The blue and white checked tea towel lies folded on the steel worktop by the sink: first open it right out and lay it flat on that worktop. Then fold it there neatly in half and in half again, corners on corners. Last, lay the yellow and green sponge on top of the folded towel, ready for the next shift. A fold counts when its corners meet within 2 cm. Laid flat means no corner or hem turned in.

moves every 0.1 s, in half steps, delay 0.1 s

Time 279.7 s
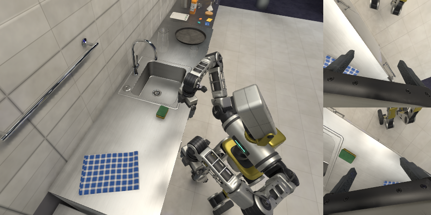C551 R540704409500600500545500411110e580662467 L540718332500600500545500411110e589680282

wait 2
R502500498498500500500
R502498498496500500500
R504496496494502499500
R505496493492502499500e493514511
R507494493490502499500
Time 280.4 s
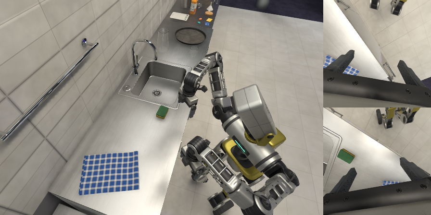C551 R540703409500600497545497411110e580663468 L540718332500600500545500411110e589680282

R507494493488502497500e489524517
R511492491486502497500e488528519
R513490489484502497500e488532521
R515486489480504496500e488536521
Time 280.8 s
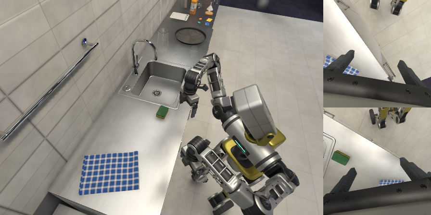C551 R542702407502599488543489411110e578668472 L540718332500600500545500411110e589680282

R515484489477504494500e486540521
R517484490477502494500e484544522
R521482490477502492500e480548520
R523478492475502492500e480552520
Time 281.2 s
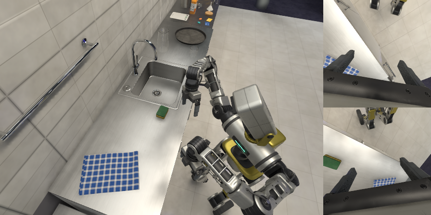C551 R545699405504596474541474412110e575677477 L540718332500600500545500411110e589680282

R526476494471500491500e478558518
R528476496471500491500e473562514
R528474499471500489500e471566511
R530472503471498487500e468568505
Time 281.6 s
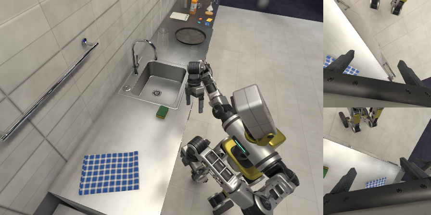C551 R551693403510587452537452420110e570690480 L540718332500600500545500411110e589680282

R533472507471496487500
R533474511469494485500
R536474517469492485500
R536476521470490483500
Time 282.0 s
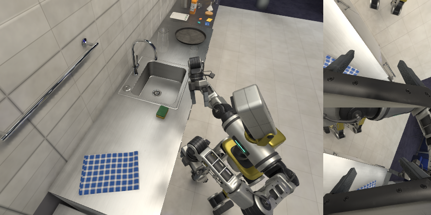C551 R558687404520572434533431435110e562706481 L540718332500600500545500411110e589680282

R537478527470488483500
R535482531470486483500
R533486537470484483500e458572456
R532490541472482482500e455570446
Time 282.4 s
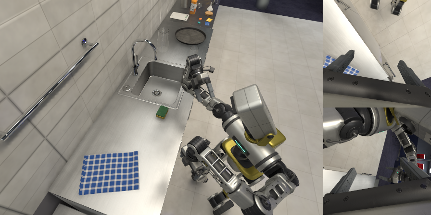C551 R566682410534552422528415456110e553722475 L540718332500600500545500411110e589680282

R530496543474478482500e456564438
R528504546476476484500e458560430
R524510546477474486500e459556421
R520516546479472486500e460550415
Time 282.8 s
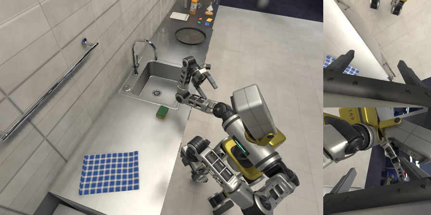C551 R573681420552529420521405478110e544737461 L540718332500600500545500411110e589680282

R516524547481472486500e464542409
R510530545481470488500e469536402
R506532544483468487500e473526396
R505526552484468481500e472510390
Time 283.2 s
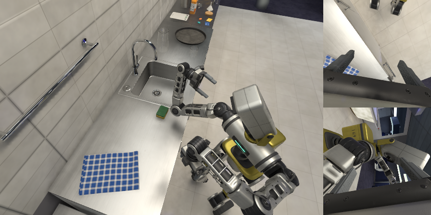C551 R577686430571510430513401498110e536747441 L540718332500600500545500411110e589680282

R502518564487464471500e472490390
R496518573491458469500e476478392
R487526574496452472500e480464393
R477544578496446482500e483446395
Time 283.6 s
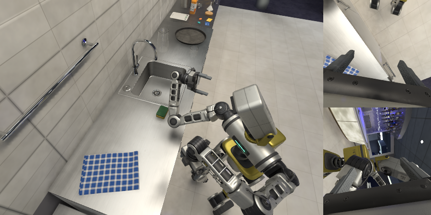C551 R577691444587488452492401510110e530746417 L540718332500600500545500411110e589680282

R465566581490442499500e485430405
R452586575481444516500e490418417
R439598556476448526500e496408428
R423602533477450532500e504408433
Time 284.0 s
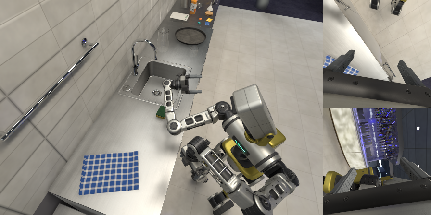C551 R569705461598484493485402513110e527732396 L540718332500600500545500411110e589680282

R408600508481450538500e511406441
R398594483484454542500e519406444
R392582458484458544500e528406449
R388568436484460548500e534410453
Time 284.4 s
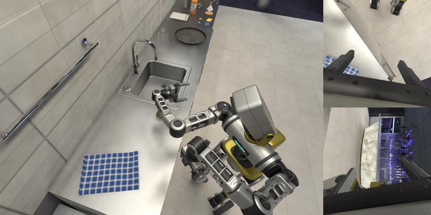C551 R549727464595512530504403526110e529712383 L540718332500600500545500411110e589680282

R388554418484464550500e540416458
R393538405483472552500e543420466
R416532415483490560500e537426483
R454532454486520564500e520442504
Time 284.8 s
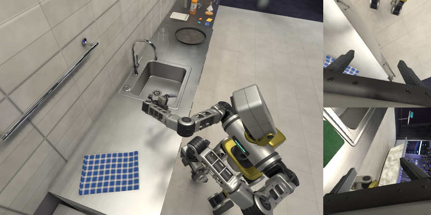C551 R527739449575544549526412539110e538693374 L540719332500600500545500411110e589680282

R485532493487544559500
R497530516491552553500
R498524520492552547500
R494518521494550543500e492482527
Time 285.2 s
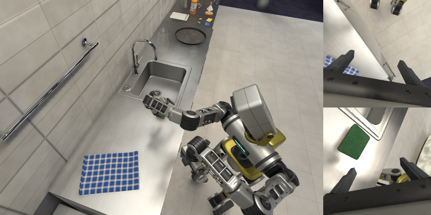C551 R518746441552581529573441534110e540683377 L540718332500600500545500411110e589680282

R490514521496548541500e492488523
R488510521495546539500e496486522
R486506521497542534500
R488502521499538528500
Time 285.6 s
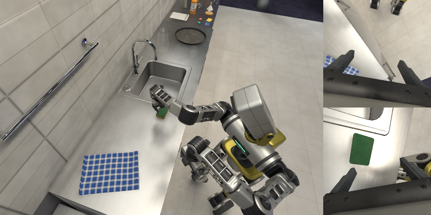C551 R516750446530595509595469503110e538679383 L540718332500600500545500411110e589680282

R488500521498536526500
R490500519498532524500
R492498519498526520500
R493498517499522516500
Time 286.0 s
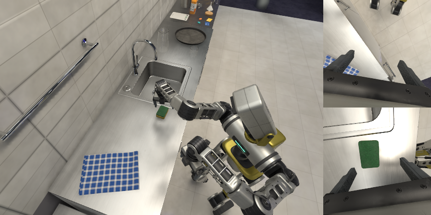C551 R513750450512599502597489477110e538676387 L540718332500600500545500411110e589680282

R495498514499520512500
R497498510499514508500e496502504
R497498506501508506500
R498500504500504504500
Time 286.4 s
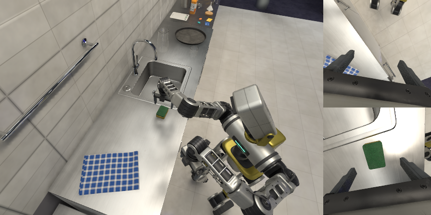C551 R512749453502600500593499463110e538675389 L540718332500600500545500411110e589680282

hold
hold
hold
R498526500500500500483
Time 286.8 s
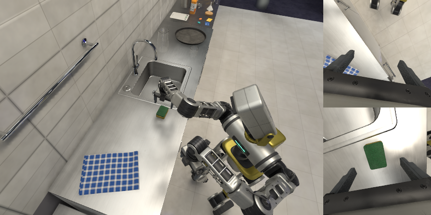C551 R512749454500600500592500461110e537675389 L540718332500600500545500411110e589680282

R496554502500502498478
R496574504
R496578502
R498568500
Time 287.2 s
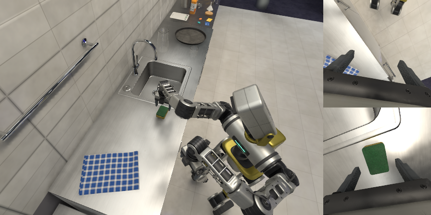C551 R511760455501600500592499460088e534680391 L540718332500600500545500411110e589680282

R500552500
R500528500
R500508500
R500500500
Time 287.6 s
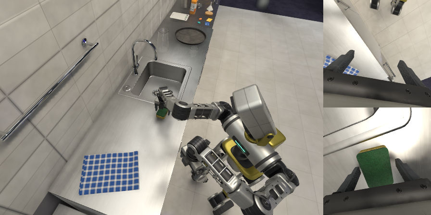C551 R511771455501600500592499460088e531686392 L540718332500600500545500411110e589680282

R500500500500500500481
hold
hold
hold
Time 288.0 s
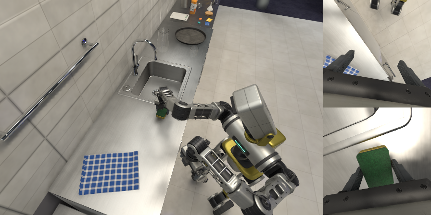C551 R511771455501600500592499460070e531686392 L540718332500600500545500411110e589680282

R500500500500500500481
hold
hold
hold
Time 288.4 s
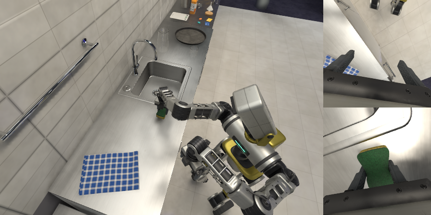C551 R511771455501600500592499460052e531686392 L540718332500600500545500411110e589680282

R500500500500500500497
hold
R500496500
R500476500
R500458500
R500468500
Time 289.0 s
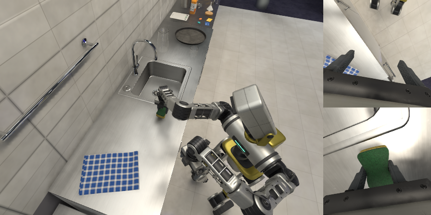C551 R511768455501600500592499460051e531685392 L540718332500600500545500411110e589680282

hold
hold
hold
R513478513 L499502494502474502490
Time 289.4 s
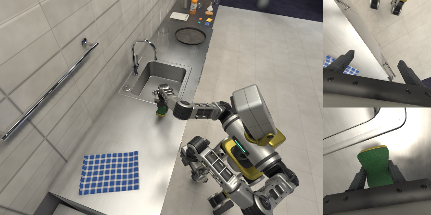C551 R511765455501600500592499460051e532683391 L540718332500600500545500411110e589680282

R527458530500498500500e510466519 L499506486503448506481
R547466550e505466538 L501506484503438506500
R564484569500498500500 L501506484505438506490
R571496578500496500500 L499506486505440506500
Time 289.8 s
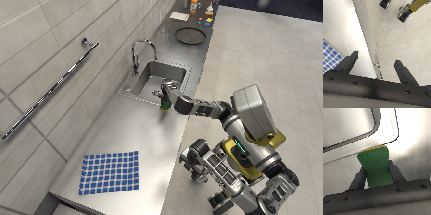C551 R519758463500600500592500461051e534678396 L540720329496600501575504434081e591679279

R573498576 L499506484505440506490
R573498576500498500500 L499506484507438505500
R573500578500496500500 L499506484509438505491
R573500578 L499506486508440503500e519490484
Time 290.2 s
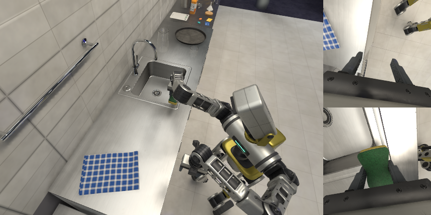C551 R533758478500600499593500463051e533674412 L539721326492600503595509469071e595678275

R573500578502498500500 L499506486508440503490e519488486
R571500578502496500500 L499506484509438505500
R573500576 L499508484510438503500
R573502576500498500500 L499506484512440503500
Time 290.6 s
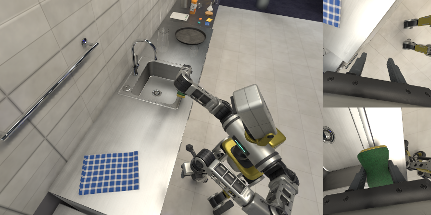C551 R551758497500600500594500466051e535673431 L539722322486599504597513522052e599676272

R571506576500496500500 L499506486512440503500
R565522571 L499506486512440503500
R556542561502498498500 L499506484512440503500
R533556537 L499506484514440503500e521490490
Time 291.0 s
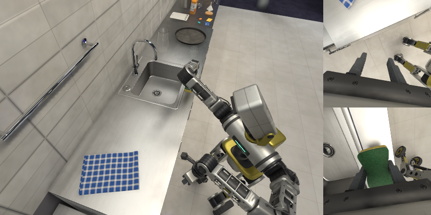C551 R565760511500600499595500468051e541677450 L539724320482598506580511559052e602676268

R513556513502498500516 L499508484514440503500
R502534502 L499506484516440503500
R500510500502500500519 L499506486516446501500
L499504490508466499500
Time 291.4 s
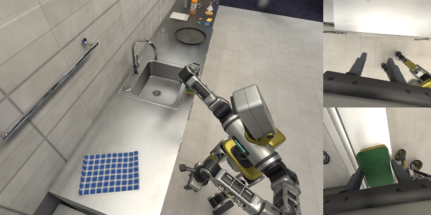C551 R570771516500600500595500469081e544682458 L538725316476597508540502591052e607674266

L500502498502488500500
hold
hold
hold
R500466500500500500503
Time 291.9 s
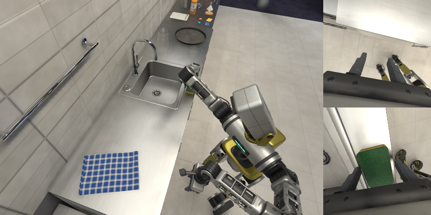C551 R570771516501600500595500469084e544682458 L538726315475597508531500595052e608674265

R493432495500498500505
R471428466500490500500
R448442438498478500503 L500500498
R431462420498470500500e480456409
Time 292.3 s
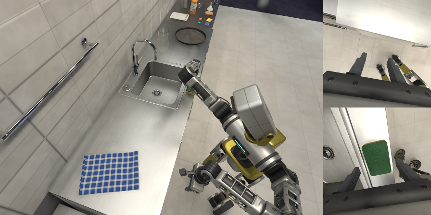C551 R567760513500600501596500472089e542677451 L538726315475597508531500595052e608674265

R426476412500468500500
R424486410500468500500
R422490409498468500505
R422492411498468500500
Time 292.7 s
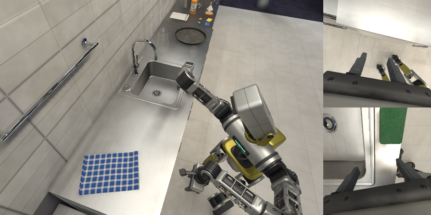C551 R551753495500600501600500495092e538670430 L538726315476597508531500595052e608674265

R422494411500468500500
R422496409500468500500
R422496409498468500504
R424498410498468500500
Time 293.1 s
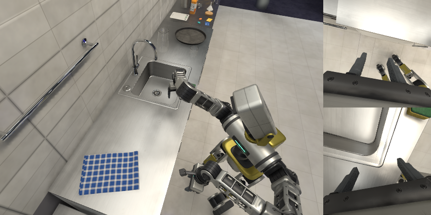C551 R533752475501600501598499520097e537669408 L538726315476597508531500595052e608674265

R424498410498468502500e518502432
R424498408498466502500e521502438
R423498408498466504504e519506442
R424498408498468504500e517510446
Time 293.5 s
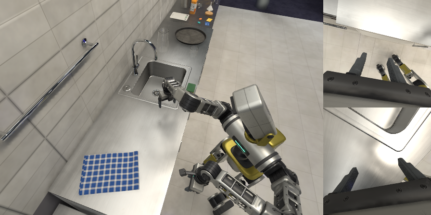C551 R516752454500600500590500544101e540670392 L538726315476597508531500595052e608674265

R423498406501468506500e518510452
R425500404501466508500
R427500404499466508503
R427500404499466508500
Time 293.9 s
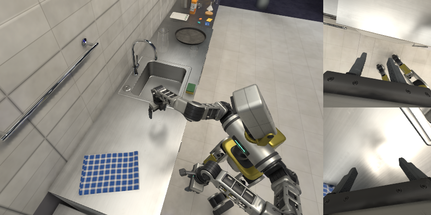C551 R499751434496600500576503566105e544672380 L538726315476597508531500595052e608674265

R427502404501466512500
R429502402501468514500
R431502400501468516500
R433502400504466518500
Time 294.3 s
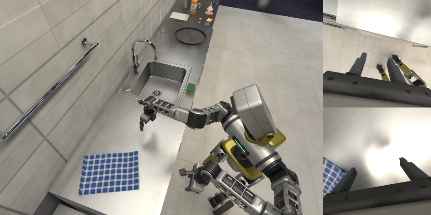C551 R483752412488599499556507583108e546677373 L538726315476597508531500595052e608674265

R435504397504466520500e510518477
R434504395504466524500e510518477
R436504395506466526500e510524475
R438506395506468528500
